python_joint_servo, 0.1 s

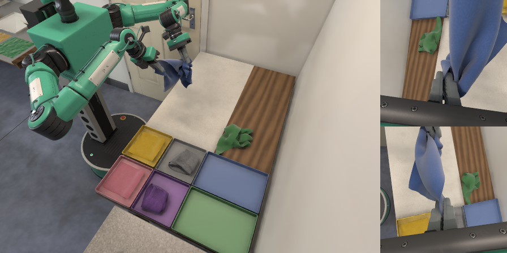R joints 99 37 -71 115 88 -79 -15, 547 -45 407, 38 43 -82, 91 0 42, 2. L joints 87 48 -69 122 70 -82 -22, 582 143 337, 56 -26 -79, -82 0 -58, 4. Torso joints 620. Base. Camera 995 -699 1013, -26 56 -79, 91 42 0
right.servo_j([1.723, 0.645, -1.244, 2.006, 1.536, -1.377, -0.266])
right.gripper.move(0.002)
left.servo_j([1.520, 0.834, -1.208, 2.125, 1.219, -1.423, -0.380])
left.gripper.move(0.004)
torso.move(0.620)
base.move(0.000, 0.000, 0.000)

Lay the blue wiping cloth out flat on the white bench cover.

right.servo_j([1.721, 0.640, -1.247, 1.996, 1.535, -1.376, -0.271])
right.gripper.move(0.000)
left.servo_j([1.515, 0.835, -1.209, 2.116, 1.218, -1.416, -0.390])
left.gripper.move(0.006)
base.move(-0.020, -0.013, -0.001)
